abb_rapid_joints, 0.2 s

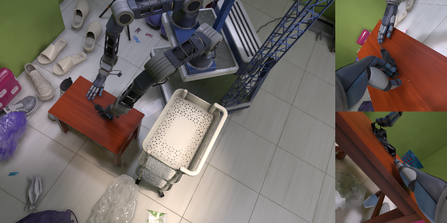R joints -3 89 9 82 -45 -43 2, 740 67 312, 20 24 -95, 66 68 31, 25, tips 46 87 62, 22 120 80, 3 129 85, -15 121 82. L joints 32 69 14 92 30 14 -102, 684 270 397, -19 20 -96, -68 68 27, 22, tips 13 -22 104, 18 -57 106, 3 -57 106, -10 -57 102. Torso joints 256. Camera 794 878 1842, -25 -35 -90, -95 28 16
T_ROB_R: MoveAbsJ [-2.9,89.1,8.7,82.3,-45.1,-43.0,1.7], vmax, fine, tool0;
T_ROB_R: g_MoveTo 25.0;
T_ROB_R: Set_thumb [46.2,87.1,62.3];
T_ROB_R: Set_index [22.5,120.4,79.8];
T_ROB_R: Set_middle [3.5,129.0,85.4];
T_ROB_R: Set_ring [-14.9,121.3,82.1];
T_ROB_L: MoveAbsJ [31.6,69.1,13.8,92.4,30.4,14.2,-101.9], vmax, fine, tool0;
T_ROB_L: g_MoveTo 22.3;
T_ROB_L: Set_thumb [13.0,-22.0,104.3];
T_ROB_L: Set_index [17.6,-56.6,105.7];
T_ROB_L: Set_middle [3.4,-57.3,105.7];
T_ROB_L: Set_ring [-10.2,-57.3,102.2];
Set_torso [256.2];

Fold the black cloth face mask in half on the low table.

T_ROB_R: MoveAbsJ [-3.2,89.4,8.5,81.6,-45.4,-40.6,3.0], vmax, fine, tool0;
T_ROB_R: g_MoveTo 9.8;
T_ROB_R: Set_thumb [46.3,87.0,62.3];
T_ROB_R: Set_index [22.5,119.4,82.8];
T_ROB_R: Set_middle [2.5,114.7,99.4];
T_ROB_R: Set_ring [-14.9,119.3,85.1];
T_ROB_L: MoveAbsJ [28.5,68.1,10.9,89.5,30.1,20.4,-104.1], vmax, fine, tool0;
T_ROB_L: g_MoveTo 22.2;
T_ROB_L: Set_thumb [12.9,-22.1,104.2];
T_ROB_L: Set_index [17.5,-56.7,105.6];
T_ROB_L: Set_middle [3.4,-57.6,105.8];
T_ROB_L: Set_ring [-10.2,-56.9,102.2];
